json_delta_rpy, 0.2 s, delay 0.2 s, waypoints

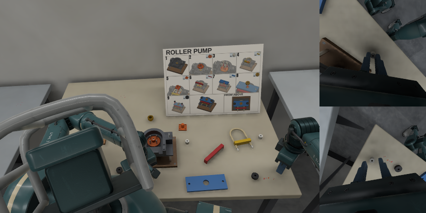R 427 -431 41, 1 0 -100, -87 49 -1, 34. L 276 42 27, 1 0 -100, -72 70 0, 14. Base. Camera -113 -195 814, 67 25 -70, 27 -96 -7

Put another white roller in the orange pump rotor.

{"right": {"position": {"x": -1.9, "y": -0.6, "z": -24.0}, "rotation": {"roll": 0.0, "pitch": 0.5, "yaw": 0.0}, "grip": 0.00}, "left": {"position": {"x": 0.0, "y": 0.0, "z": 80.0}, "rotation": {"roll": 0.1, "pitch": 0.0, "yaw": 0.0}, "grip": 0.00}, "base": {"forward": 0.0, "left": -0.1, "turn_left": 0.0}}
